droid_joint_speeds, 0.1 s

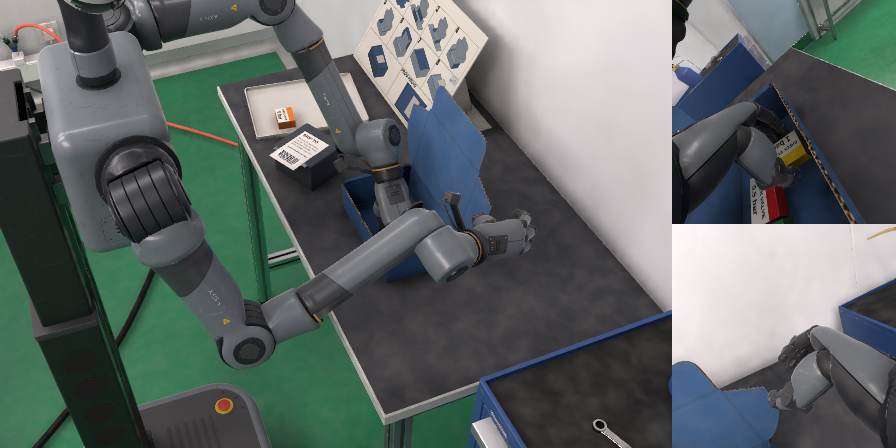R joints 13 14 2 102 38 -52 50, 674 -210 207, 37 80 -48, 90 -43 -2, 46, tips 17 15 123, 26 78 125, 6 78 125, -15 79 121. L joints 94 23 -141 80 40 23 50, 535 -30 21, 0 0 -100, -1 100 0, 48, tips 17 -14 124, 26 -79 125, 6 -79 125, -13 -40 65. Torso joints 763. Base. Camera 51 -1138 1271, 22 67 -70, 94 -33 -2

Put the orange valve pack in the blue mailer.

[-0.01, 0.00, 0.00, 0.01, 0.00, 0.00, 0.00, 0.52, 0.000, 0.000, 0.000, 0.000, 0.000, 0.000, 0.000, 0.000, 0.000, 0.000, 0.000, 0.000, 0.29, 0.14, -0.01, 0.28, -0.04, 0.00, 0.11, 0.50, 0.000, 0.000, 0.000, 0.000, 0.000, 0.000, 0.000, 0.000, 0.000, 0.000, 0.000, 0.000, 0.001, 0.000, 0.000, 0.00]
